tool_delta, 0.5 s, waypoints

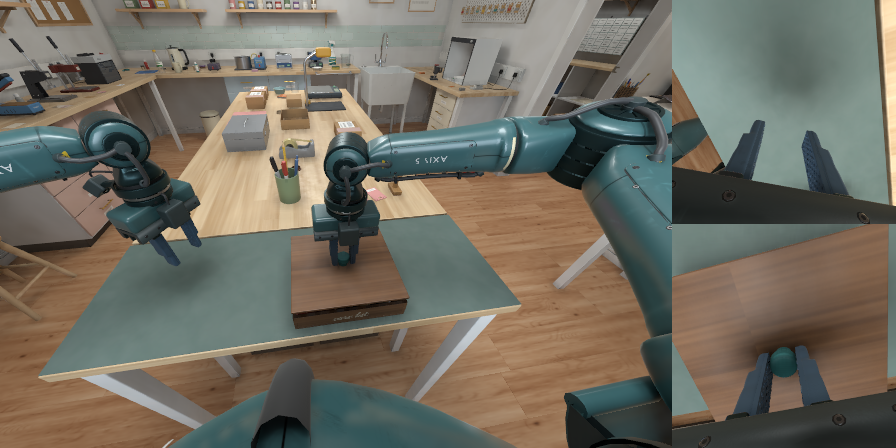R 15 358 310, -1 100 -1, 99 1 15, 25. L -287 325 301, 0 100 -1, 36 1 93, 40. Base. Camera 437, 0 66 75, 100 0 0

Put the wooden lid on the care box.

R501500508501498500475 L500500500 B500500500
